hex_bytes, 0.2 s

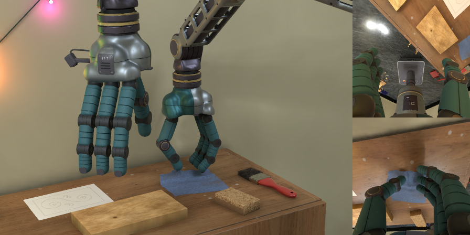R 19 635 1661, -1 100 -1, 94 1 34, 35, tips 0 -33 232, 37 30 234, 0 30 235, -37 30 235. L -119 404 1174, 0 100 0, 30 0 95, 202, tips 0 120 232, 37 -117 234, 0 -117 234, -37 -117 234. Camera 677, -1 29 96, 100 3 0

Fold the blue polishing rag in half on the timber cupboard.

8008048047FE7FB80FD38800800800800800800800800800800800800800802800800800801000800800800800800800800800800800800800
